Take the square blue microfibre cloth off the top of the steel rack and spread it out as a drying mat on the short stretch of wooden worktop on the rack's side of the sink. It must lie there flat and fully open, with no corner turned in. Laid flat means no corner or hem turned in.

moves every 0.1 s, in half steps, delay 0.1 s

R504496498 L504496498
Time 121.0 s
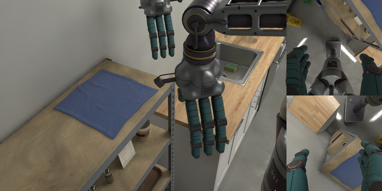C541 R507667542500600500520500402202t500381732i537616735m500616735r463616735e618576521 L532664409500600500480500598202t500620732i537383734m500383734r463383734e633569360

hold
hold
Re491500492
hold
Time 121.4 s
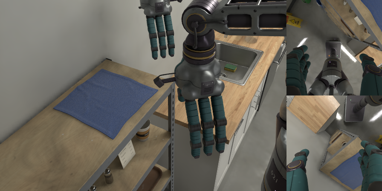C541 R507668542500600500520500402202t500381732i537616735m500616735r463616735e617576521 L532664409501600500480500598202t500620732i537383734m500383734r463383734e633569360

hold
Re491500492
L504498498
Re491498489
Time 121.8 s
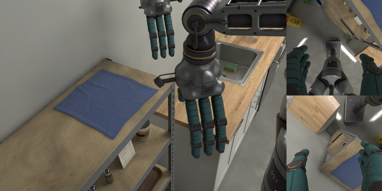C541 R507668542500600500520500402202t500381732i537616735m500616735r463616735e617575520 L532664409501600500480500598202t500620732i537383734m500383734r463383734e633569360

hold
hold
Re490500490
hold
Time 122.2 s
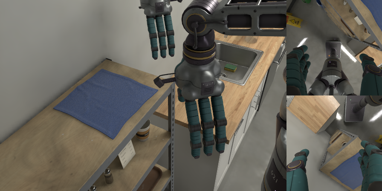C541 R507668542500600500520500402202t500381732i537616735m500616735r463616735e617574518 L532664409501600500480500598202t500620732i537383734m500383734r463383734e633569360

Re489498488
Lt500499500i500501500m500501500r500501500
R503496492499504502500t500506500i500494500m500494500r500494500 L501498498499504502500t500494500i500506500m500506500r500506500
R506498487498508503500t500511500i500489500m500489500r500489500 L496500499498510503500t500488500i500512500m500512500r500512500
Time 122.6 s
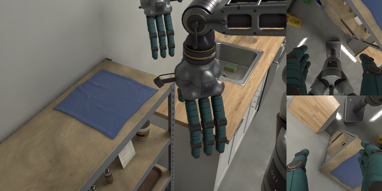C541 R507667542500600500520500402202t500381732i537616735m500616735r463616735e616574516 L532664409501600500480500598202t500619732i537384735m500384735r463384735e633569360

R509500480495514507500t500511500i500489500m500489500r500489500 L490502500497518508500t500489500i500512500m500512500r500512500
R510502471494522508500t500509499i500489499m500489499r500489499 L486504500495526511500t500491500i500511500m500511500r500511500
R511502466492526509500t500507499i500489499m500489499r500489499 L484504501494532513500t500493500i500511500m500511500r500511500
R513502463490528510500t500506500i500489500m500489500r500489500 L480504501493534514500t500494500i500511500m500511500r500511500
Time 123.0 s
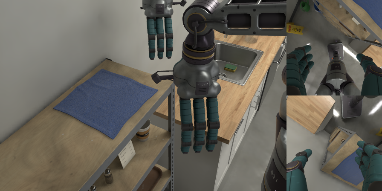C541 R507669538495600497507497400178t500394732i537601735m500601735r463601735e620573516 L528666409495600498495502600178t500606732i537399735m500399735r463399735e633569361

R512502465490528510500t500507500i500488500m500488500r500488500 L478506500493534514500t500494500i500511500m500511500r500511500
R512502462490528510500t500508500i500487500m500487500r500487500 L478506500493534514500t500493500i500511500m500511500r500511500
R512502462489528512500t500508500i500488500m500488500r500488500 L478506500494534515500t500492500i500511500m500511500r500511500
R512502462489528512500t500509500i500489500m500489500r500489500 L477506501494534515500t500491499i500504500m500504500r500504500
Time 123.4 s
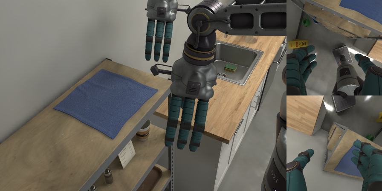C541 R508670530486599493486491401154t500403732i537585734m500585734r463585734e629571517 L523668410485599495520508598157t500598733i537413735m500413735r463413735e634569360

R513502463489526509500t500509499i500494500m500494500r500494500 L480506501494532515500t500491499i500504500m500504500r500504500
R512502465489526509500t500510499i500496500m500496500r500496500 L478506500494532515500t500490499
R510504464489528512500t500511500i500498500m500498500r500498500 L478506500493534514500t500500501
R512504462489528512500t500501500i500498500m500498500r500498500 L478506500493534514500t500494501i500506500m500506500r500506500
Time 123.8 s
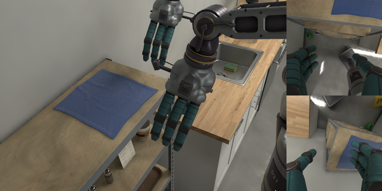C541 R509672523477597491466483407136t500413732i537578734m500578734r463578734e638569517 L517670410474596496543515589141t500588732i537418735m500418735r463418735e635568359

R512502462490526510500t500507501i500494500m500494500r500494500 L479506498494534515500t500497500i500501500m500501500r500501500
R513502463490526510500t500504500i500499500m500499500r500499500e535502509 L478506497494534515500t500493500i500502500m500502500r500502500
R514504461490528510500t500506500i500499500m500499500r500499500 L479508498494534515500t500498499i500498500m500498500r500498500
R513504460489528512500i500502500m500502500r500502500 L478508500494534515500i500498500m500498500r500498500
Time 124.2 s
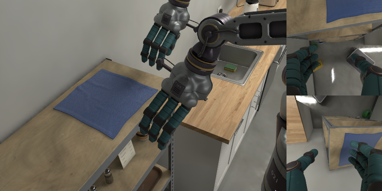C541 R510673516467594491449474418127t500419732i537574734m500574734r463574734e648569518 L511672411464593499562525574135t500584732i537421735m500421735r463421735e637568357

R513506463490526510500i500502500m500502500r500502500 L479506498494534515500
R512504462489526509500t500501500 L478504497494532515500
R512504462489528509500 L478506497494532515500
R510504461490528510500 L478508497493534514500
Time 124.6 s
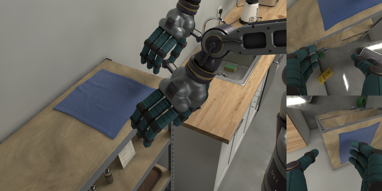C541 R511675508458590492436464432127t500421732i537576734m500576734r463576734e656569518 L505673412455589505575535556136t500584732i537419735m500419735r463419735e639568354

R511504459490526510500 L478508497494534513500
R513504460490526510500 L477506499495534514500
R513504460490526510500 L478508497495534514500
R512504462490526510500 L479508495494534515500
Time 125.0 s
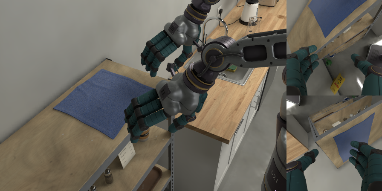C541 R512677500450586496426455450127t500421732i537576734m500576734r463576734e662569516 L499676412449585513583545533136t500584732i537419735m500419735r463419735e638569351

R510504461490528510500 L478506497494534515500
R513506460490528510500 L476506496495532514500
R511506459490526510500 L475508497495532514500
R510504461492526509500 L476510496494534513500
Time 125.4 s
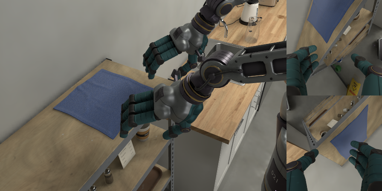C541 R513678493442582502422446470127t500421732i537576734m500576734r463576734e665568512 L493677413445581522583554509136t500584732i537419735m500419735r463419735e637571347

R510504461492528509500 L477508499494534513500
R510506461490528510500 L475506497495534514500
R511506459490528510500 L476508496495534514500
R511506459490526510500e482494480 L475508495494534515500
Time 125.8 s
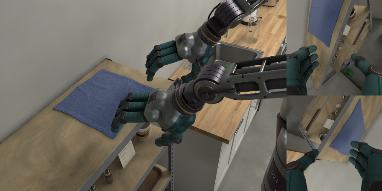C541 R514680485438578510422438490127t500421732i537576734m500576734r463576734e666566505 L488680414445577532577562485136t500584732i537419735m500419735r463419735e632574341

R510504461492528509500 L473508496495534514500
R509506462492528509500 L474508499495534514500
R505508465490528510500 L471510500495534514500
R504516466490526510500 L469516503495534514500
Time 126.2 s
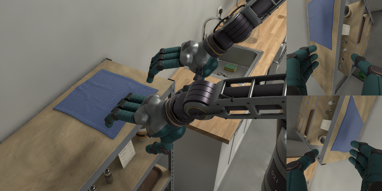C541 R515681478435574519427433510127t500421732i537576734m500576734r463576734e662565501 L482682414447573542564567463136t500584732i537419735m500419735r463419735e624581332

R497534483492522509500 L464534517497528512500
R483558508493518507500 L459558535499522509500
R471574531495510504500 L459574549500512507500
R467576545 L462576552501504503500
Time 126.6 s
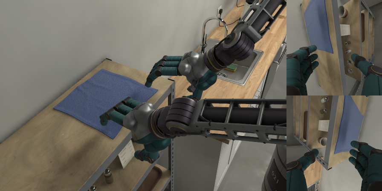C541 R513690476434571527434429526127t500421732i537576734m500576734r463576734e648565504 L474691418451571550550570449136t500584732i537419735m500419735r463419735e612592325

R478560543 L476560546
R491540530 L489538531
R501516516 L501516513
R507502505 L507504500
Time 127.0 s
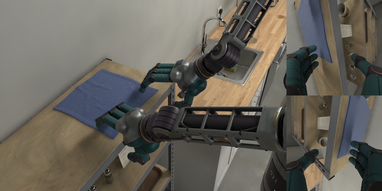C541 R507703484434571526434429526127t500421732i537576734m500576734r463576734e634568511 L468703427451571551550570449136t500584732i537419735m500419735r463419735e600599328

hold
hold
hold
L502498501
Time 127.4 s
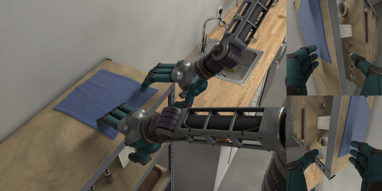C541 R507703484434571526434429526127t500421732i537576734m500576734r463576734e633568511 L469703427451571551549571449136t500584732i537419735m500419735r463419735e600599329

hold
R506494499 L507492500
R507492500
hold
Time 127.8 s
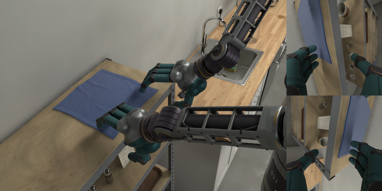C541 R507703484434571526434429526127t500421732i537576734m500576734r463576734e633568511 L468703427451571550550571449136t500584732i537419735m500419735r463419735e600598329

hold
hold
R496504499t500503500i500497500m500497500r500497500 L498504499t500496500i500503500m500503500r500503500
R493512500t500504500i500498500m500498500r500498500 L497510501t500494500i500505500m500505500r500505500
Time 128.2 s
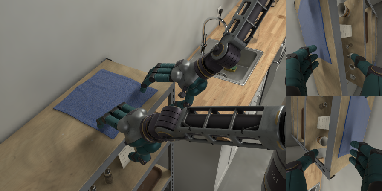C541 R507703484434571526434429526127t500421732i537576734m500576734r463576734e633568511 L469703427451571550550571449136t500584732i537419735m500419735r463419735e600598329

R490518500t500502500i500498500m500498500r500498500 L496516502
R489520502t500504500i500498500m500498500r500498500 L496516502i500504500m500504500r500504500
R494518501499500502500t500508500i500495500m500495500r500495500 L497514501i500503500m500503500r500503500
R498512499t500499500i500499500m500499500r500499500 L501510498
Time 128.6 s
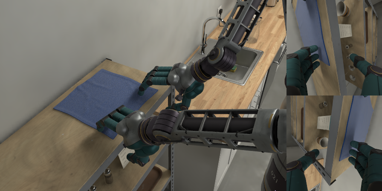C541 R504707485435571526434430526121t500425732i537574734m500574734r463574734e627570514 L467707428451571550550570449126t500579732i537424735m500424735r463424735e598600329

R503506499t500498500 L504508498t500500501
R504506498 L506506499t500494500i500504500m500504500r500504500
R506508499 L506508499t500499500i500501500m500501500r500501500
R503508499 L503506499t500495500i500503500m500503500r500503500
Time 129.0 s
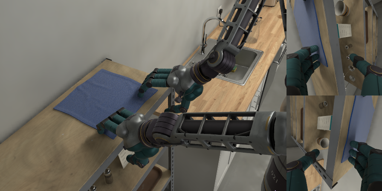C541 R504709485434570526435429526120t500425732i537573734m500574734r463574734e623572516 L467709428451571551550571449122t500576732i537426735m500426735r463427735e596601329

R503506499 L504506498t500501500i500499500m500499500r500499500
L503504499500500500500r500499500
hold
Ri500498501m500497501r500498501 Li500501500m500501500
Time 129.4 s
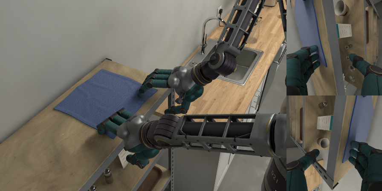C541 R504710485433570526435428526122t500425732i537575734m500575734r463575734e622572516 L467710428450570551549572450123t500576732i537425734m500425734r463426735e596602329

Ri500497501r500497501 Li500502500m500502500
L502502497
Rm500496500r500496500 L501504498
Ri500496500 Li500503500
R503502499t500502500 Lt500498500i500504500m500504500r500503500
R504500498i500499500m500499500r500499500 L504502498i500502500m500502500r500501500
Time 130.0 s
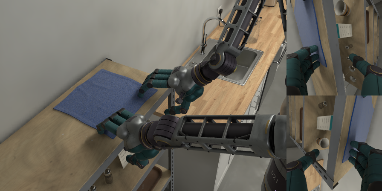C541 R504710485433569526436428526121t500424732i537574735m500574735r463574735e622572516 L467710428450570551549572450123t500576732i537425734m500425734r463426735e596602329

R505500496t500507500i500497500m500496500r500496500 L507500497t500493500i500504500m500504500r500504500
R505498496t500504500i500495500m500495500r500495500 L508498496t500496500i500505500m500505500r500505500
R508496496t500504500i500495500 L508498496t500496500
R508494496t500503500i500495500m500495500r500495500 L509496497t500497500i500506500m500506500r500505500
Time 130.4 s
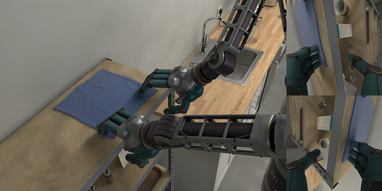C541 R504710484433570526435428526116t500429732i537574735m500574734r463574734e622572516 L467710428450570551549572450117t500572732i537426734m500426734r463428735e596602328

R508494496t500504500i500493500m500495500r500493500 L509496497t500496500r500505500
R508496496t500504500i500495500m500495500r500495500 L509496497t500496500i500506500m500505500r500505500
R508496496t500504500i500493500m500493500r500493500 L508496496t500496500i500506500m500505500r500505500
R506494495t500504500i500495500m500495500r500495500 L508496496t500496500m500505500r500505500
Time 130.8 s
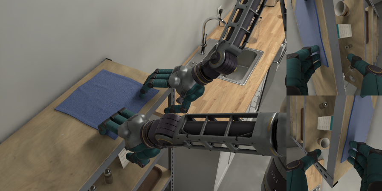C541 R505709484434570526435429526109t500433732i537570735m500570734r463570734e624571515 L468709428450570551549572450110t500568732i537430734m500430734r463431734e597601329

R506494495t500505500i500493500m500493500r500493500 L508496496t500496500i500508500m500508500r500505500
R506494495t500505500i500495500m500495500r500495500 L508496496t500495500i500505500m500505500r500505500
R508494496t500505500i500493500m500493500r500493500 L508494496t500495500i500507500m500507500r500507500
R508494496t500505500i500495500m500490500r500495500 L508496496t500495500r500505500
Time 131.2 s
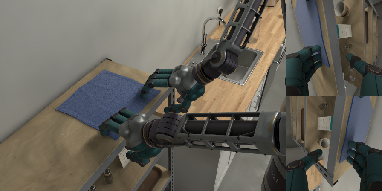C541 R506708483434570526435429526099t500437732i537565735m500565734r463565735e625571515 L469708427450570551549571450101t500563732i537434734m500434734r463435735e598600328

R508494496t500505500i500493500m500493500r500493500 L508494496t500495500i500507500m500507500r500507500
R506494495t500505500i500495500r500490500 L508496496t500495500m500510500r500505500
R506496495t500505500i500493500m500493500r500493500 L508496496t500495500i500507500m500507500r500507500
R506496495t500505500i500495500m500495500 L508496496t500495500i500510500
